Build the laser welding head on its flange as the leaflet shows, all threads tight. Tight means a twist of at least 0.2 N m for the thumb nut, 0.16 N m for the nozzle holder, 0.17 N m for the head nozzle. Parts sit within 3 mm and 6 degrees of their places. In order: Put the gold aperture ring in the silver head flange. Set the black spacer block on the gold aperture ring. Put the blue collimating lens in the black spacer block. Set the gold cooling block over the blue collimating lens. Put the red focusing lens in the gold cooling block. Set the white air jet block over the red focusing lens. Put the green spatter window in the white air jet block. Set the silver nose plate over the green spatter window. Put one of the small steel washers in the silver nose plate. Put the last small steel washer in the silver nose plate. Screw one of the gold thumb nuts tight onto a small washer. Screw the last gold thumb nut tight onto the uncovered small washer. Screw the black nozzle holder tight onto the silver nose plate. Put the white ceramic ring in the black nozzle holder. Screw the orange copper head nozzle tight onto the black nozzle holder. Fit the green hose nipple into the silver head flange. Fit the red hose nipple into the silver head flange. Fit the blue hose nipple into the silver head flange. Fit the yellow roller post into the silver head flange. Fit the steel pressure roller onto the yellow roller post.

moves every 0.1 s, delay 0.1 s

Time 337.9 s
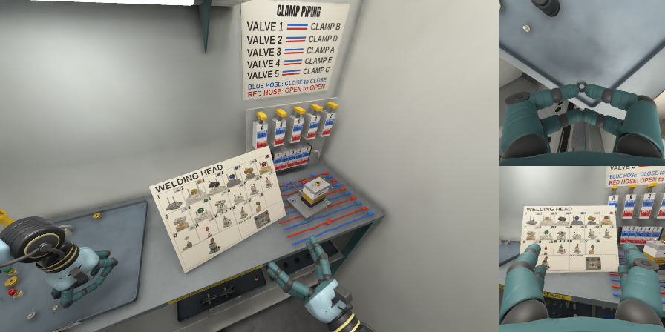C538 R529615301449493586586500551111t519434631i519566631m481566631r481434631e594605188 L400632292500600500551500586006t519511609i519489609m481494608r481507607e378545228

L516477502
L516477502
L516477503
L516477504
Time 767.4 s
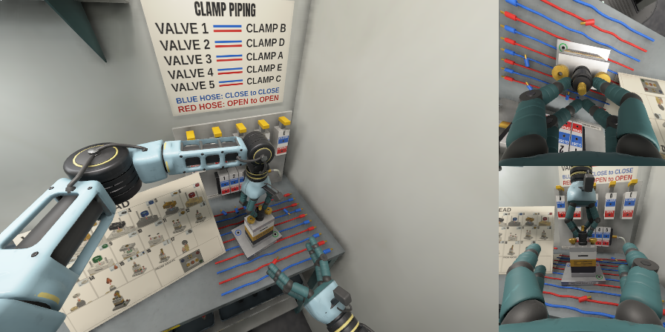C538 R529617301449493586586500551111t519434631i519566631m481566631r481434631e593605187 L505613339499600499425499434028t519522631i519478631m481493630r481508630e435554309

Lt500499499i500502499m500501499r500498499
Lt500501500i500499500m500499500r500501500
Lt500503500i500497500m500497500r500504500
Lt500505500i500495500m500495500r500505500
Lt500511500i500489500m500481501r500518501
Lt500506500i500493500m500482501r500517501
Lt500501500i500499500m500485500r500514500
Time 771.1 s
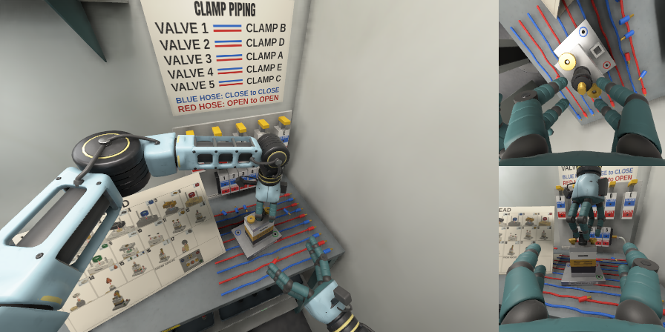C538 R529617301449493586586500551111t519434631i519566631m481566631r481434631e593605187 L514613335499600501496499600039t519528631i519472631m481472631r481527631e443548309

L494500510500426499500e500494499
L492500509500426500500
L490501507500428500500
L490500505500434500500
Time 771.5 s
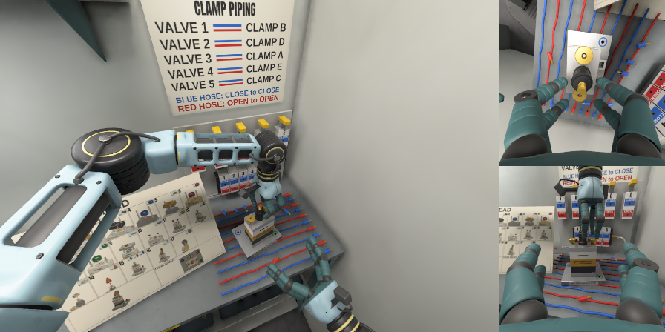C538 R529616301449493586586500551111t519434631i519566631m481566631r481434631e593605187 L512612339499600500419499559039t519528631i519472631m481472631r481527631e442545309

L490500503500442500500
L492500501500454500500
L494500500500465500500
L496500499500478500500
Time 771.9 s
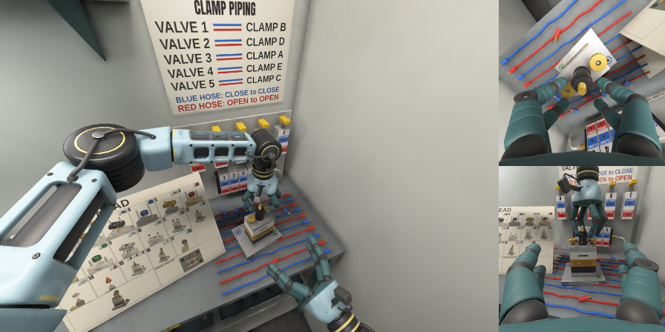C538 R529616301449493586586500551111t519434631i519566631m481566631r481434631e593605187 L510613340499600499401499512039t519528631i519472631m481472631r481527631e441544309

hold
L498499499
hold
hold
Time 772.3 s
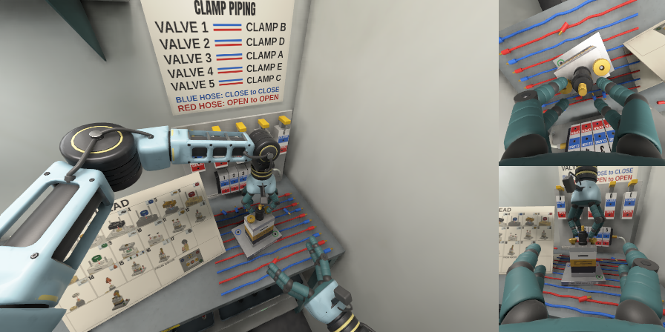C538 R529616301449493586586500551111t519434631i519566631m481566631r481434631e593605187 L509613340499600499400499497039t519528631i519472631m481472631r481527631e440544309

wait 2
L499500500t500495500i500505500m500505500r500495500
hold
Lt500495500i500505500m500505500r500495500
Lt500495500i500505500m500505500r500495500
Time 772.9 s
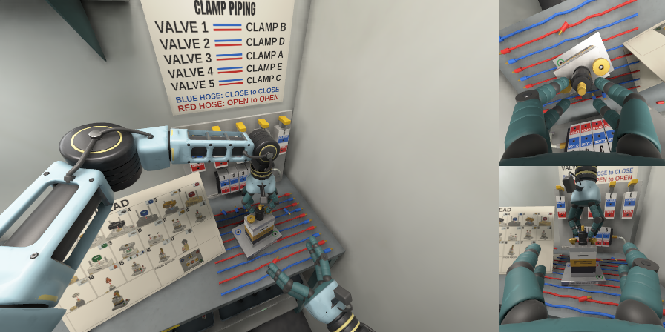C538 R529616301449493586586500551111t519434631i519566631m481566631r481434631e593605187 L509613340499600499400499498031t519524631i519476631m481476631r481523631e440544309

Lt500495500i500505500m500505500r500495500
Lt500495500i500505500m500505500r500495500
Lt500501500i500500499m500505500r500495500
Lm500505500r500495500
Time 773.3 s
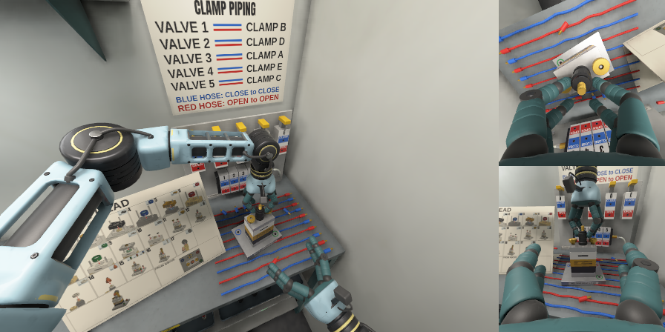C538 R529616301449493586586500551111t519434631i519566631m481566631r481434631e593605187 L509613340499600499400499498026t519520631i519478632m481481631r481518631e440544309

Li500500499m500505500r500495500
Lm500505500r500495500
Lm500505500r500495500
Lm500505500r500495500
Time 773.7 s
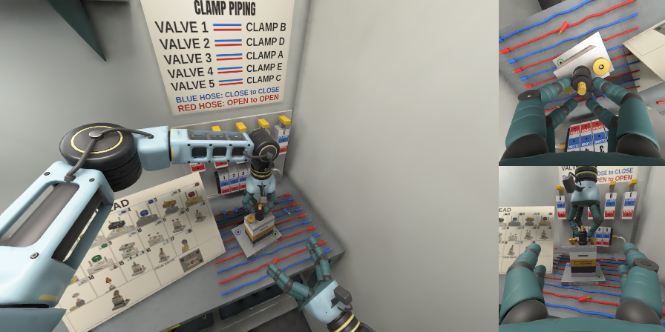C538 R529616301449493586586500551111t519434631i519566631m481566631r481434631e593605187 L509613340499600499400499498028t519522631i519478631m481487631r481513631e440544309

Lm500505500r500495500
Lm500505500r500495500
Lm500505500r500495500
Lt500499500i500501500m500501500r500499500
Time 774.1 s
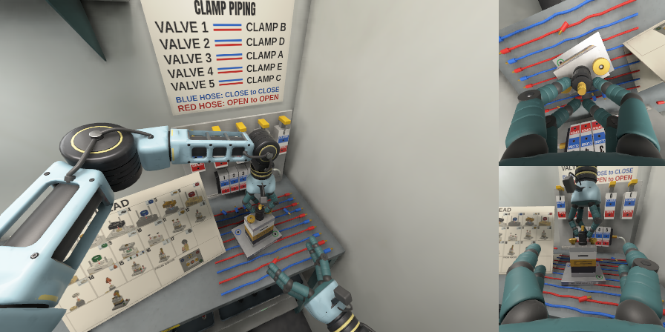C538 R529616301449493586586500551111t519434631i519566631m481566631r481434631e593605187 L509613340499600499400499498028t519522631i519478631m481492631r481507631e440544309

Lt500494498i500508498m500507496r500493496
Lt500490497i500514496m500513493r500487493
Lt500488496i500517494m500516492r500484491
hold
Lm500514493
Lt500490497
L500499499501504500500
L501499499501509500500
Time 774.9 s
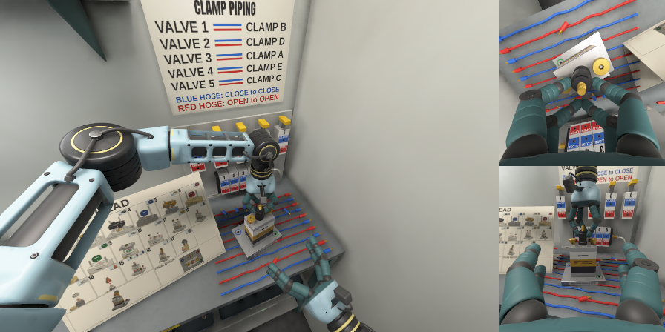C538 R529616301449493586586500551111t519434631i519566631m481566631r481434631e593605187 L509613340499600499400499498024t519520630i519480631m481494630r481505630e440544309

L502500499500516500500
L503500499500523500500
L504500498500530500500
L505499498500536500500
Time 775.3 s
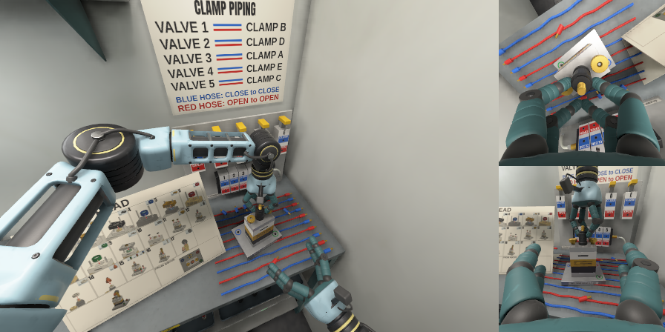C538 R529616301449493586586500551111t519434631i519566631m481566631r481434631e593605187 L510613340499600500402499520024t519519630i519480631m481494630r481505630e441545309

L505499497500540500500
L505500496500542500500
L505500495500543500500
L504499495500543500500
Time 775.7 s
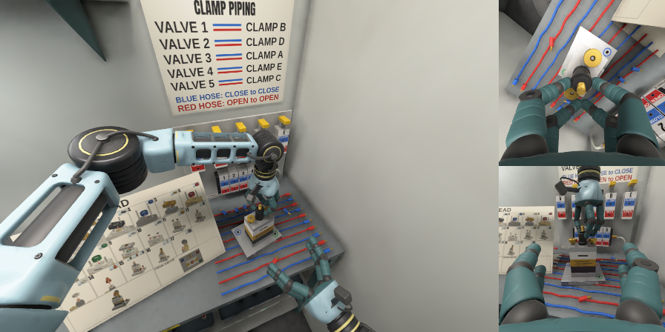C538 R529616301449493586586500551111t519434631i519566631m481566631r481434631e593605187 L512613339499600500423499564024t519519630i519479631m481494630r481505630e442546309

L504499494500543500500
L503499494500543500500
L502500493500543500500
L501500492500543500500
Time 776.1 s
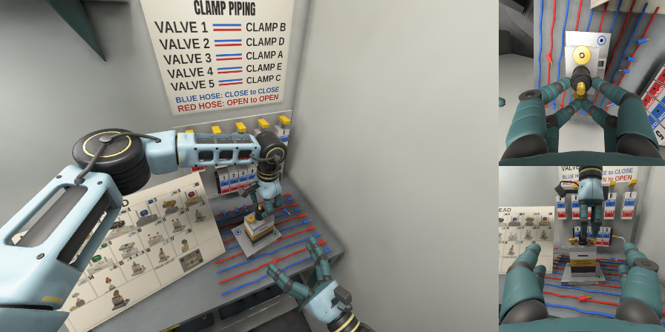C538 R529616301449493586586500551111t519434631i519566631m481566631r481434631e593605187 L514613338499600500460499592024t519519630i519479631m481494630r481505630e443547309

L500500492500543500500
L499499492500543500500
L498499492500543500500
L497499492500543500500
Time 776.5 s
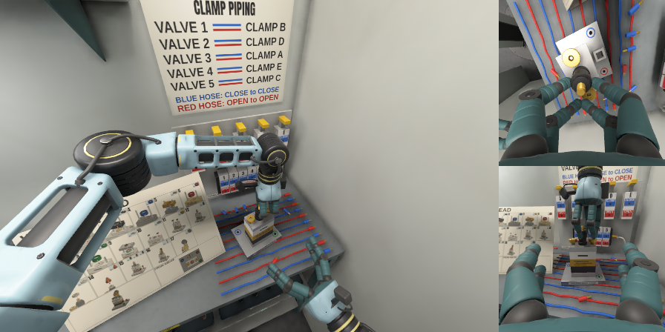C538 R529616301449493586586500551111t519434631i519566631m481566631r481434631e593605187 L514613335499600501500499600024t519519630i519479631m481494630r481505630e442548309

L496499492500543500500
L496499492500543500500e495498500
L495499492500543500500
L495499493500543500500
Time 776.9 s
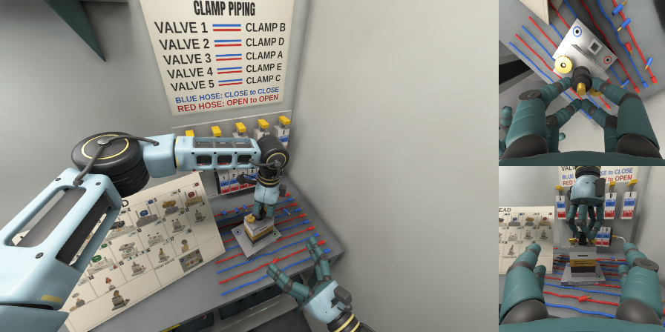C538 R529617301449493586586500551111t519434631i519566631m481566631r481434631e593605187 L513614333500600501545499589024t519519630i519479631m481494630r481505630e441549310

L494499493500543500500
L494499494500543500500
L493499495500543500500
L492500496500542500500
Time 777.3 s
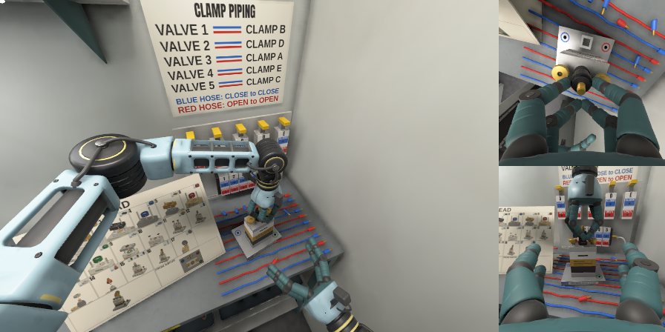C538 R529618301449493586586500551111t519434631i519566631m481566631r481434631e593605188 L512614331500600501580499560024t519519631i519479631m481494630r481505630e439550310

L493500498500534500500
L494500500500526500500
L495500499500520500500t499492498i500514495m500512494r500488494
L496499498500516500500t499491497i500516494m500513493r500486493
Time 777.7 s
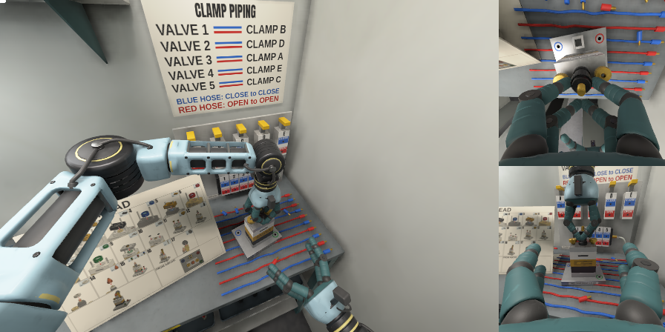C538 R529618301449493586586500551111t519434631i519566631m481566631r481434631e593605187 L511614330500600501595499531024t519519631i519479630m481494630r481505630e438550310

L496499498500515500500i501517494m500514493
L500500499500497500500
hold
hold
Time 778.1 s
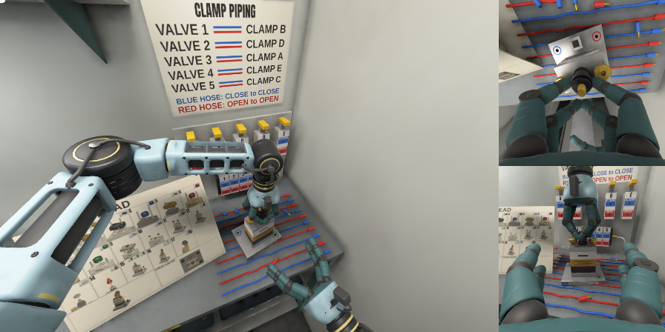C538 R529618301449493586586500551111t519434631i519566631m481566631r481434631e593605187 L511614330500600501596499528024t519520631i519480630m481494630r481505630e437550309

hold
hold
L498499498500507500500t500488496i501520493m500517491r500483491
L497499497500514500500t500484494i501526489m500523486r500477486
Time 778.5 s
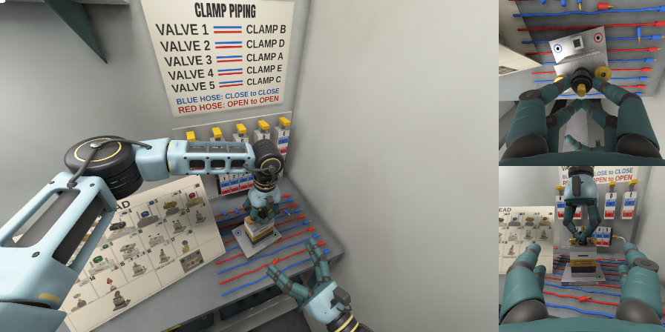C538 R529618301449493586586500551111t519434631i519566631m481566631r481434631e593605187 L511614330500600501596499529024t519519631i519480630m481494630r481505630e438550309

L496499497500519500500i501527488m500524485r500476485
L496500496500521500500t499483493i501527488
L496500497500523500500i501527488r500476485
L496500498500523500500i501527488
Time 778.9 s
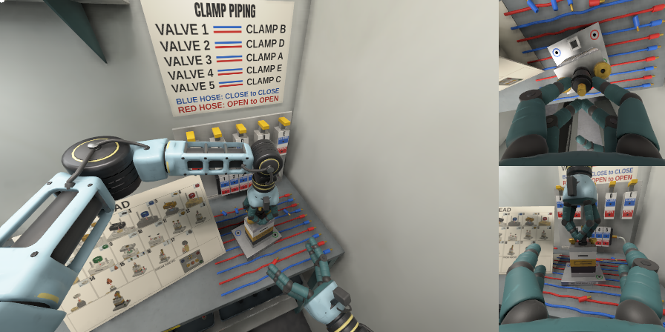C538 R529618301449493586586500551111t519434631i519566631m481566631r481434631e593605187 L510614330500600501600499508023t520519630i519480630m481495630r481505630e436550309

L495500498500524500500
L496500498500522500500
L497500498500517500500
hold
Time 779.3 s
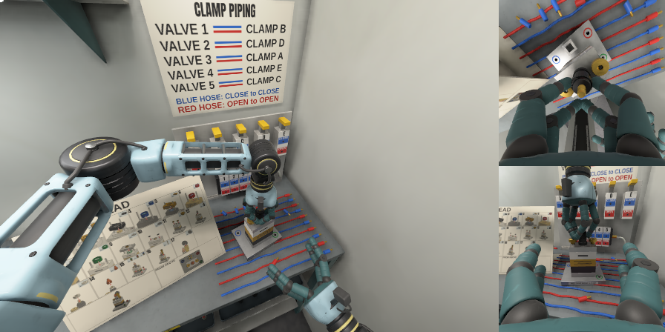C538 R529618300449493586586500551111t519434631i519566631m481566631r481434631e593605187 L508614330501600501599500484023t520519630i519480630m481495630r481505630e435551309

hold
hold
Li501527488
Li501527488
Lt499484494i501527488
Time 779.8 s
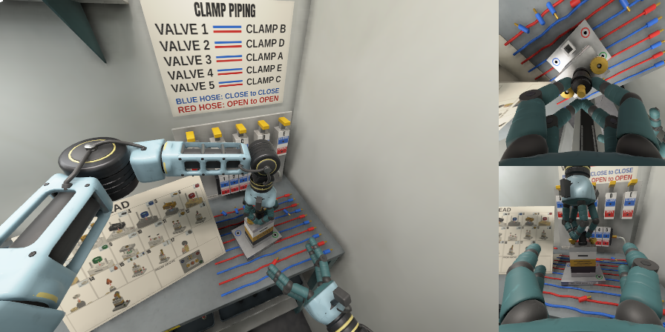C538 R529618300449493586586500551111t519434631i519566631m481566631r481434631e593605187 L508614330501600501598500482023t519519630i519480630m481495630r481505630e435551309

Li502527488
Li502527488
Li502527488
L499499497500501500500i502527488
L497499497500507500500i502527487
L496499497500514500500i502527487
L495499498500519500500i502527487
L495500498500522500500i502527488
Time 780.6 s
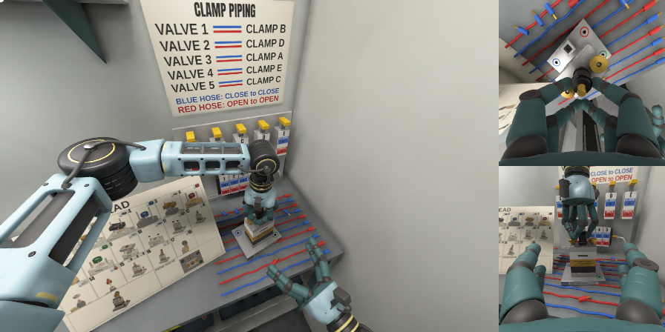C538 R529618300449493586586500551111t519434631i519566631m481566631r481434631e593605187 L508614330501600501596500471023t519519630i519480630m481495630r481505630e434551309

L495500499500522500500i502527488
L495500500500522500500i502527488
L496500500500516500500i502527487
Li502527488
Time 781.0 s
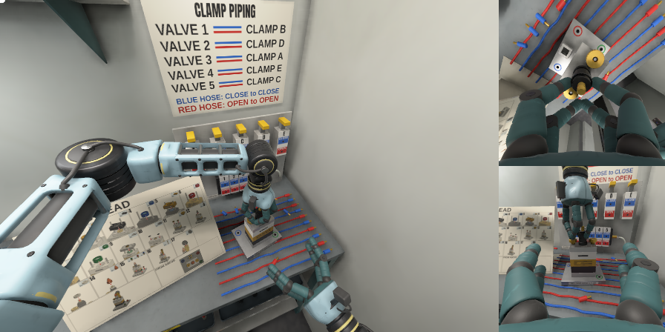C538 R529617301449493586586500551111t519434631i519566631m481566631r481434631e593605188 L506614330501600500587500451022t519519630i519481630m481495630r481505630e433552309

Li502526488
Li502526488
Li502526488
Li502526488
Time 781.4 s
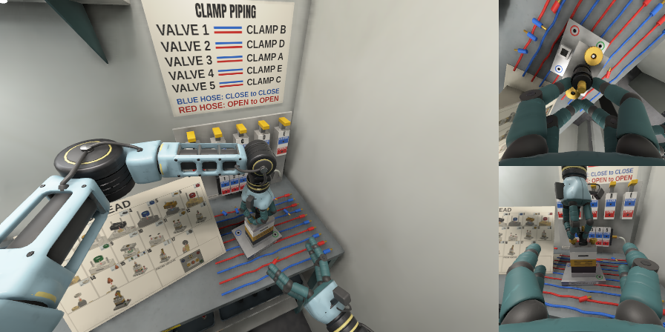C538 R529618301449493586586500551111t519434631i519566631m481566631r481434631e593605188 L506614330501600500585500448022t519519630i519481630m481495630r481505630e433552309

Li502526488
Li502526488
Li502526488
Li502526488
L501499501500501500500i502526488
L500499502500507500500i502526488
L499499502500513500500i502526488
L498499503500518500500i502526488
L498499503500520500500i502526488
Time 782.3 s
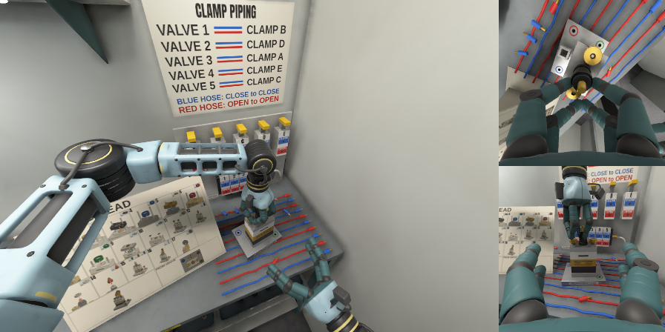C538 R529618301449493586586500551111t519434631i519566631m481566631r481434631e593605188 L506614330500600500581500441022t519519630i519481630m481495630r481505630e433552310

L499499504500522500500i502526488
L499499504500522500500i502526488
L499499504500522500500i502526488
L500499505501522499500i502526488
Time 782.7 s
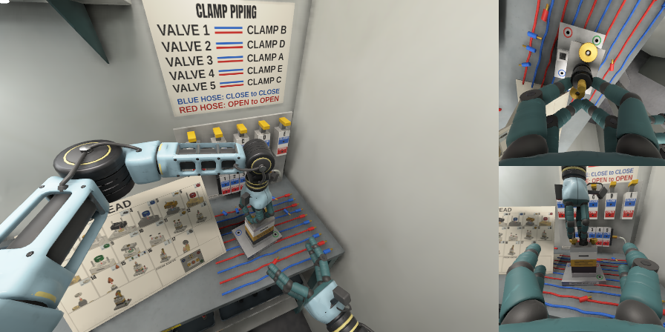C538 R529617301449493586586500551111t519434631i519566631m481566631r481434631e594605188 L505614331500600499566499425021t519518630i519482630m481495630r481505630e433552310

L502499505501522499500i502525488
L503499506501523499500i502524488
L504499506500523500500i502524488
L504499505500522500500i502524488
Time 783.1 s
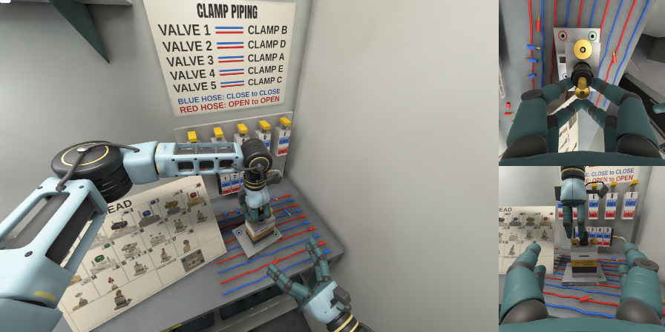C538 R529617301449493586586500551111t519434631i519566631m481566631r481434631e594605188 L504614332501600500547499412020t519518630i519482630m481495630r481505630e433553310

L504499503500516500500i502524488
Li502525488
L504499501i502525488
Li502525488
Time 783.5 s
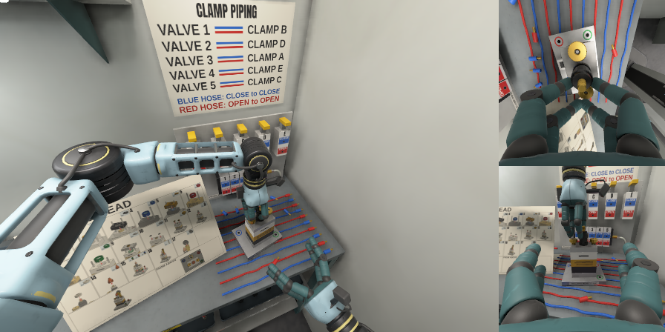C538 R529618301449493586586500551111t519434631i519566631m481566631r481434631e594605188 L504614333500600499532499405021t519519630i519482630m481495630r481505630e433553309

Li502525488
Li502525488
Li502525488
Li502525488
Li502525488
Li502525488
Li502525488
Li502525488
Li502525488
Li502525488
Li502525488
Li502525488
Li502525488
Li502525488
Li502525488
Li502525488
L502500499500500500500i502525488
Li502525488
Li502525488
Li502525488
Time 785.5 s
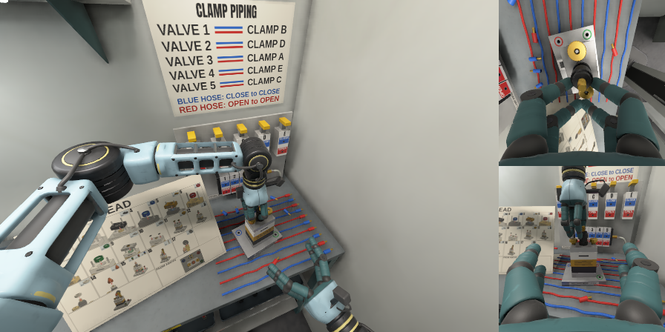C538 R529618301449493586586500551111t519434631i519566631m481566631r481434631e594605188 L503614333500600499532499405020t518518630i519482630m481495630r481505630e432553309

Lt499485495i502524489m500523487r500477486
Lt500493498i501512495m500511494r500488494
Lt500501500i500499500m500499500r500501500
Lt501503500i500497500m500498500r500502500
Lt500504500i500496500m500496500r500504500
Lt500511500i500489500m500483500r500517500
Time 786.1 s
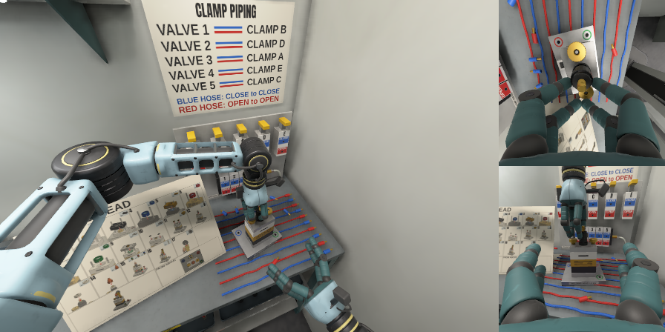C538 R529618301449493586586500551111t519434631i519566631m481566631r481434631e593605187 L504614333500600499532499405027t519522630i519478630m481492630r481508631e432553309

L500499499t500511500i500488500m500481500r500519500
Lt500505500i500492500r500517500
Lt500499500i500500501m500491500
L500499500
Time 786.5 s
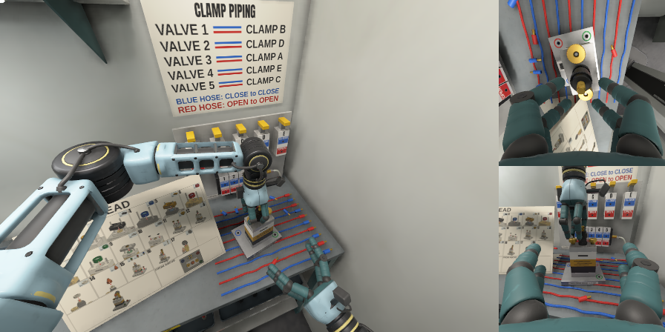C538 R529618301449493586586500551111t519434631i519566631m481566631r481434631e593605187 L504614333500600499532499405043t519529630i519469631m481474631r481527631e432553309

L502499500
L503499500501501500500t500499501i500502500
hold
hold
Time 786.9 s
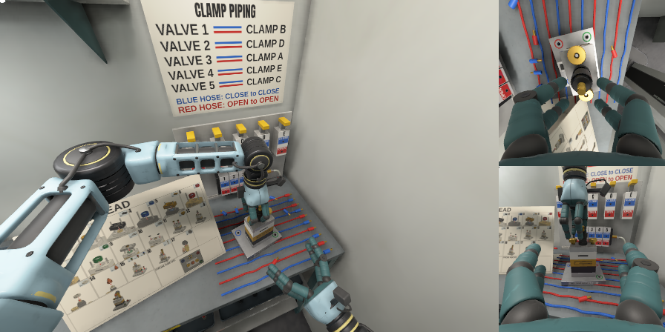C538 R529618301449493586586500551111t519434631i519566631m481566631r481434631e593605187 L504614333500600499531499405040t519528631i519472631m481473631r481528631e432553309

hold
Lt500498500i500501500m500501500r500499500
Lt500495500i500505500m500504500r500496500
L499500500t500495500
Lt500494500i500505500m500504500r500496500
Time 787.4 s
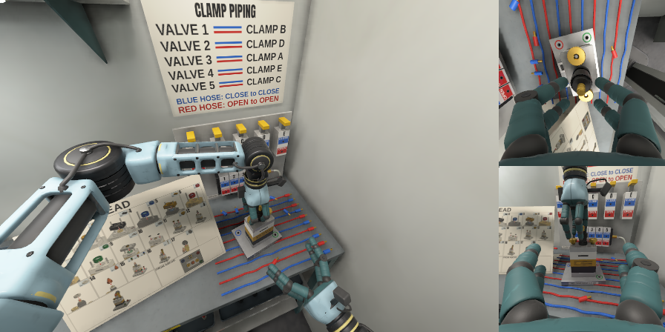C538 R529618301449493586586500551111t519434631i519566631m481566631r481434631e593605187 L504614333500600500531500405031t519523631i519476631m481476631r481524631e433553309

Lt500494500i500505500m500504500r500496500
Lt500494500i500505500m500504500r500496500
Lt500500499i500505500m500504500r500496500
Lt500500499i500500499m500504500r500496500
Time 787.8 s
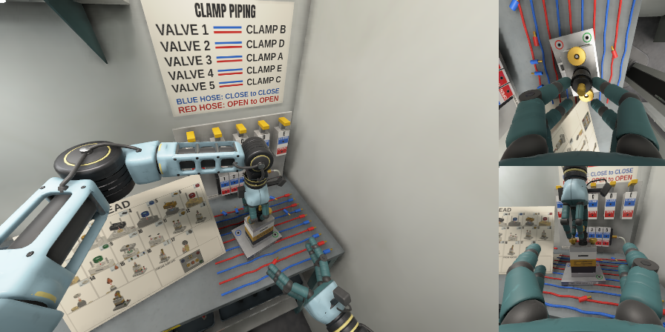C538 R529618301449493586586500551111t519434631i519566631m481566631r481434631e593605187 L504614333500600500531500405027t519521631i519478632m481480631r481520631e432553309

Li500500499m500504500r500496500
Lm500504501r500496501
Lt500499500m500504500r500496500
Li500499500m500504500r500496500
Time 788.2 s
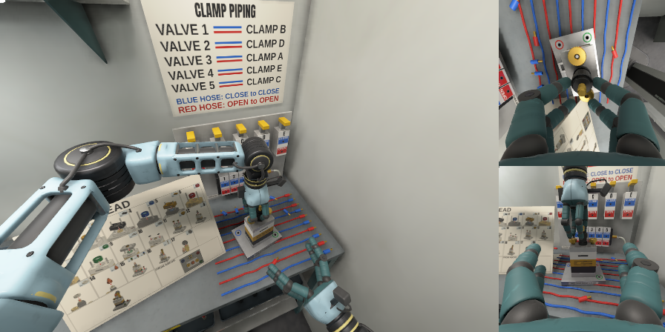C538 R529618301449493586586500551111t519434631i519566631m481566631r481434631e593605187 L504614333500600500531500405028t519522631i519478631m481484631r481516631e432553309

Lm500505500r500495500
Lm500505500r500495500
Lm500505500r500495500
Lm500505500r500495500
